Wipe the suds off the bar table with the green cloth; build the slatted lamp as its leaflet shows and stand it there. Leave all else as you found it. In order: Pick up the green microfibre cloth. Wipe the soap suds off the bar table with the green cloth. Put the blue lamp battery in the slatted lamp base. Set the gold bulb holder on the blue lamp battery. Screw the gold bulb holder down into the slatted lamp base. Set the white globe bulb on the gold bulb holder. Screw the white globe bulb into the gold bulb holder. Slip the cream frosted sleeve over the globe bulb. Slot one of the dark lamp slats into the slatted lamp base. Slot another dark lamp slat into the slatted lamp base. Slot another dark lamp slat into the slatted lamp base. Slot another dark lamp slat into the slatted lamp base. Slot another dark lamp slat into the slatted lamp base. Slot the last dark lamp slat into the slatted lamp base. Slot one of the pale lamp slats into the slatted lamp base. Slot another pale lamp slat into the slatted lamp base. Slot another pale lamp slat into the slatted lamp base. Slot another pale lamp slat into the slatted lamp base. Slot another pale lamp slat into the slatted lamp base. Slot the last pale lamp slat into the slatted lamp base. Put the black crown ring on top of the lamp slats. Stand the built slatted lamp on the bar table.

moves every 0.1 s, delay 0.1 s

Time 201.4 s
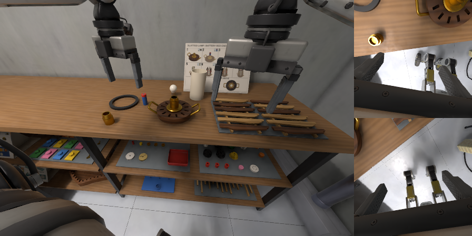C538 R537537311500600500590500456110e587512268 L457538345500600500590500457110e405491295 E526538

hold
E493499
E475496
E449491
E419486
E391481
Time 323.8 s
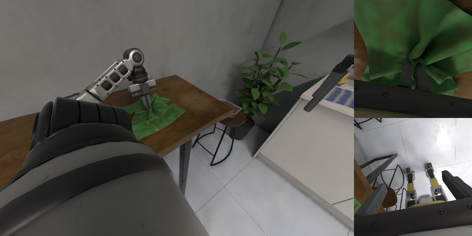C542 R573535284500600500558500419110e595510223 L467586361515597482583498556007e417561319 E555542

B496500500
B489500500
B481500500
B473500500
B465500499
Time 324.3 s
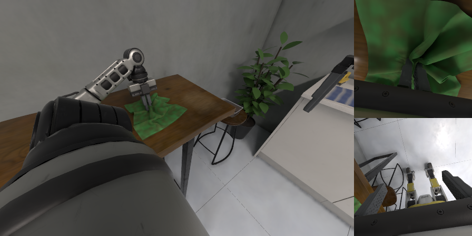C542 R573535284500600500558500419110e595510222 L467586361514597482583498556007e417560319 E555542

B459500499
B453500500
B447500500
B442500499
B438500499
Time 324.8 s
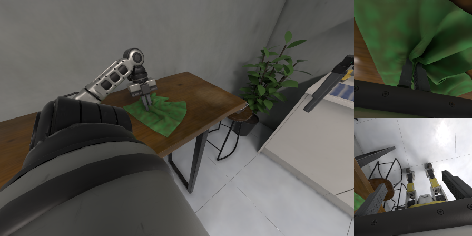C542 R573535284500600500558500419110e595510223 L467586361514597482583498556007e417560319 E555542

B435500499
B432500499
B430500499
B429500499
B429500499
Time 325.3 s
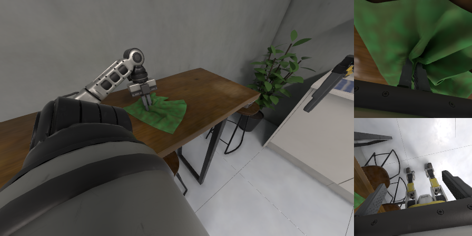C542 R573535284500600500558500419110e595510223 L467586361514597482583498556007e417560319 E555542

B430500500
B432500500
B435500499
B438500499
B442500499
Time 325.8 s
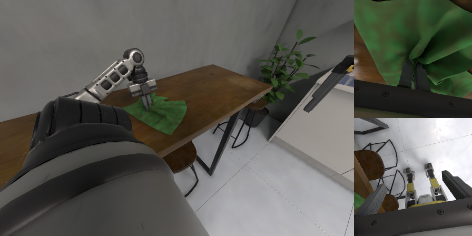C542 R573535284500600500558500419110e598510225 L467586361514597482583498556007e420560321 E555542

B447500500
B453500500
B460500499
B467500499
B474500500
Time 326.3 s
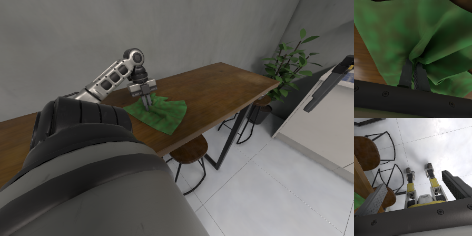C542 R573535284500600500558500419110e597510224 L467586361514597482583498556007e419560320 E555542

B481500500
B489500500
hold
hold
hold
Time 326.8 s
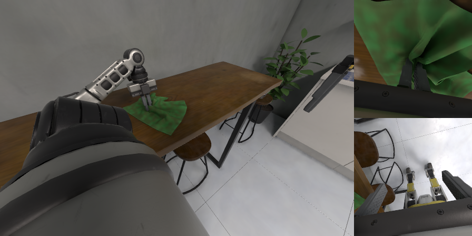C542 R573535284500600500558500419110e595510223 L466586361514597482583498556007e417560319 E555542

hold
L500501501500500500500
L511502503501500501500
L525504505502500502500
L534503505503500502500
L537503506503500502500
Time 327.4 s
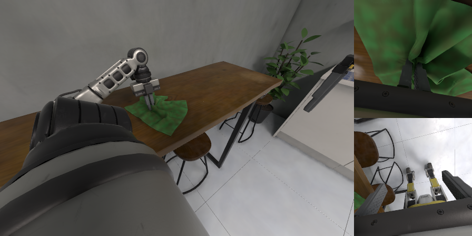C542 R573535284500600500558500419110e596510223 L473586362512598484583499556007e420556324 E555542

L537502507503499502500
L537502507504499502500
L537502506504500502500
L537502506503500502500
L536503507503499502500
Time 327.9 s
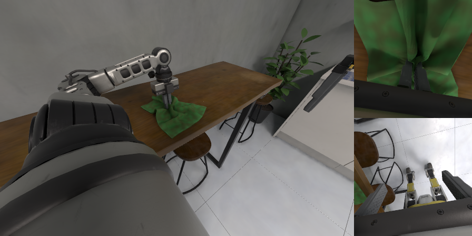C542 R573535284500600500558500419110e596510222 L493586366507599491582500557007e428538337 E555542

L536503507504499502500
L536503507504500502500
L537503507503500502500
L537504506503499501500
L537504506503499501500
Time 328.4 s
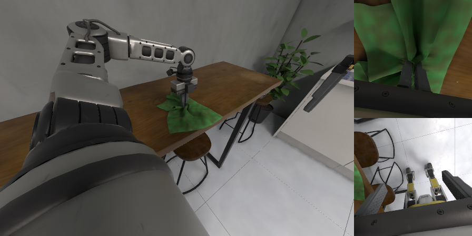C542 R573535284500600500558500419110e596510223 L512586370501600497582501558007e449511344 E555542

L535504510502500501500
L533504515
L531505518
L531505520
L531505520
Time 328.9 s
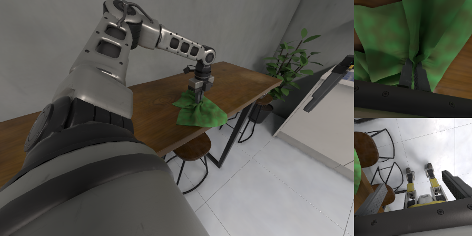C542 R573535284500600500558500419110e596510223 L528586376500600500581500558007e467507346 E555542

L531505519
L513505507
L487506490
L470506480
L465506477
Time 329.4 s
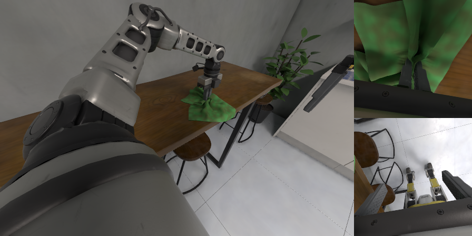C542 R573535284500600500558500419110e595510222 L534586379501600500582499558007e471507346 E555542

L476506483
L489506491
hold
L497506498
hold
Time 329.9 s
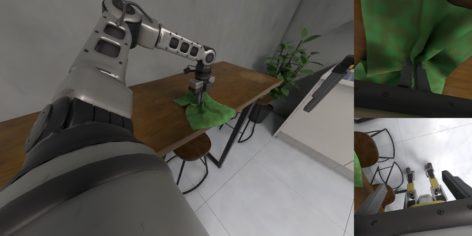C542 R573535284500600500558500419110e595510222 L527586374501600501582498558007e464506346 E555542

hold
Le507491497
Le514481493
Le517479492
Le518480491
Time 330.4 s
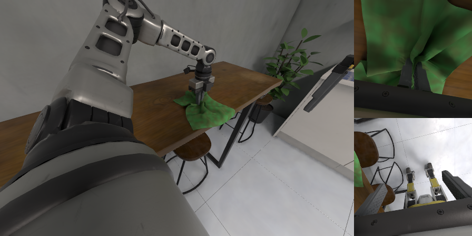C542 R573535284500600500558500419110e595510223 L527586374501600501582499558007e469500343 E555542

Le519481490
Le520483490
Le521485489
Le519489490
hold
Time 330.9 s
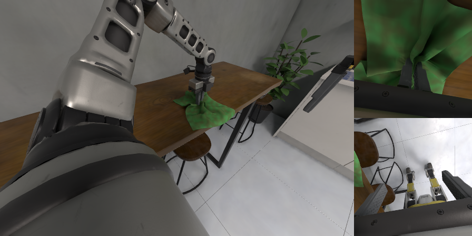C542 R573535284500600500558500419110e596510223 L527586374501600501582499558007e477492339 E555542

hold
hold
B499500500
B494500500
B487500501
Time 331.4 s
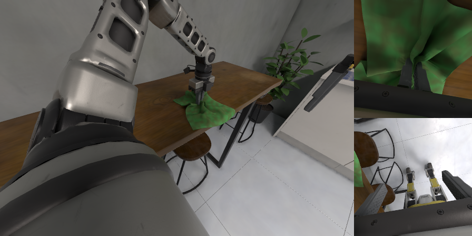C542 R573535284500600500558500419110e595510223 L527586374501600501582499558007e479490337 E555542

B480500501
B473500501
B466500501
B460500501
B455500501
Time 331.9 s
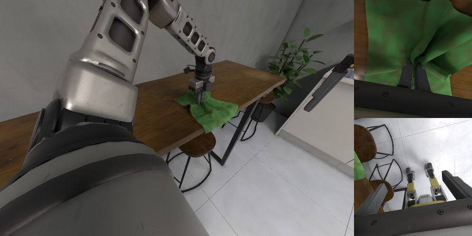C542 R573535284500600500558500419110e595510222 L527586374501600501582499558007e479490337 E555542

B450500502
B445500502
B440500502
B437500502
B434500502
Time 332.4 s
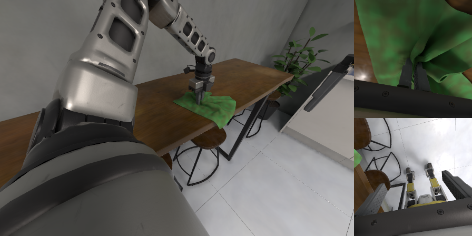C542 R573535284500600500558500419110e595510223 L527586374501600501582499558007e479490337 E555542

B431500502
B429500502
B429499502
B428499502
B428500502
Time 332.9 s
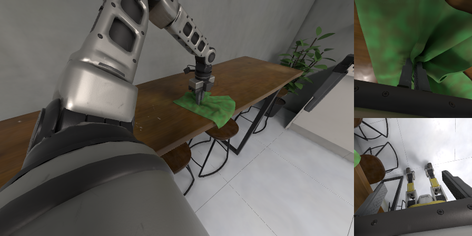C542 R573535284500600500558500419110e595510223 L527586374501600501582499558007e479490337 E555542

B429500502
B430500503
B432500503
B436500502
B439500501
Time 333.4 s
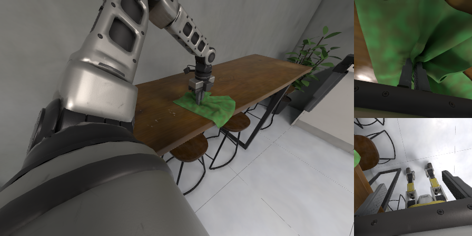C542 R573535284500600500558500419110e598510225 L527586374501600501582499558007e482490339 E555542

B443500502
B447500502
B453500502
B458500501
B464500501
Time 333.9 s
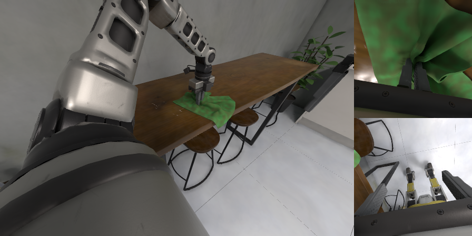C542 R573535284500600500558500419110e596510223 L527586374501600501582498558007e480490337 E555542

B470500501
B477500501
B483500500
B490500500
hold
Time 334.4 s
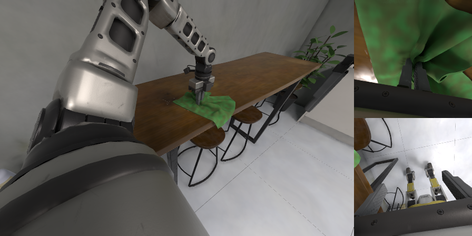C542 R573535284500600500558500419110e596510223 L527586374501600501582498558007e480490337 E555542

hold
L501501501500500500500
L507502508500501500500
L516504516
L521505520499502501500
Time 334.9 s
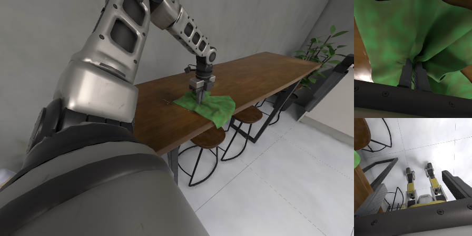C542 R573535284500600500558500419110e596510223 L530586378501600501582499557007e482493338 E555542

L522505522
L513505521
L499506519500501500500
L490506518
L487506517
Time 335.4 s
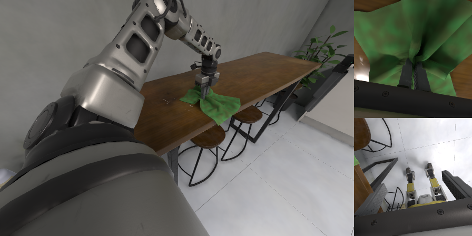C542 R573535284500600500558500419110e595510223 L534586387501600500583500555007e488500341 E555542

L484506506
L479506491
L479506480
L482506476
L485506474
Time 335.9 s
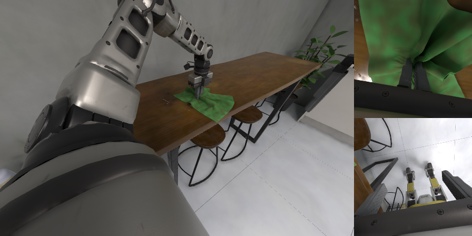C542 R573535284500600500558500419110e596510223 L526586385501600501583498555007e481497341 E555542

L486506473
L486506473
L485506473
L483506472
L480506469
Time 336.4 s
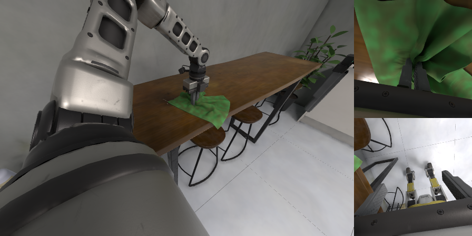C542 R573535284500600500558500419110e595510223 L520586372501600501583498555007e472490338 E555542

L477506467
L476506467
L478506485
L480506509
L482506525
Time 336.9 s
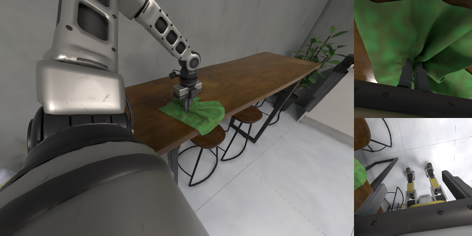C542 R573535284500600500558500419110e595510223 L509586362501600501583499555007e462484333 E555542

L484506528
L485506528
L485506528
L485506528
L486506527
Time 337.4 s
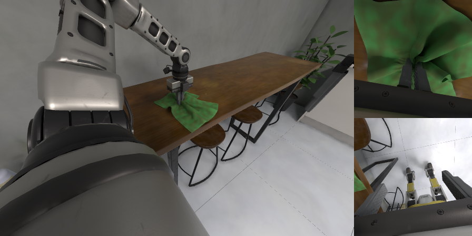C542 R573535284500600500558500419110e595510223 L502586377501600500583499555007e456491337 E555542

L486506527
L486506527
L485506513
L485506492
L485506478
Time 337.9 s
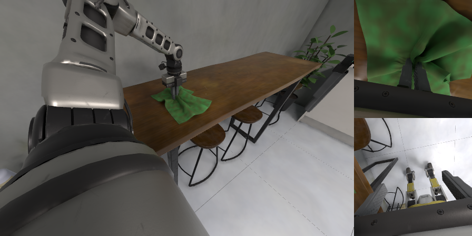C542 R573535284500600500558500419110e595510222 L495586384501600501583499555007e452495338 E555542

L485506473
L486506474
L486506474
L484506489
L481506510
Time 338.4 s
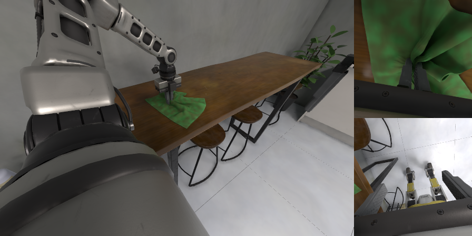C542 R573535284500600500558500419110e595510223 L488586374501600501583498555007e445490333 E555542

L482506521
L486506521
L489506520
L490506519
L493506514
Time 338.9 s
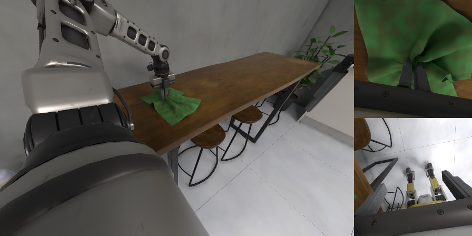C542 R573535284500600500558500419110e595510223 L482586384501600500583499555007e443494335 E555542

hold
hold
hold
hold
B507500500
B518500499
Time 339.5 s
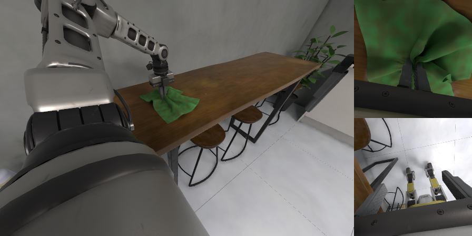C542 R573535284500600500558500419110e596510223 L481586386501600500583499555007e443496336 E555542

B530500498
B541500497
B550500497
B557500496
B561499496
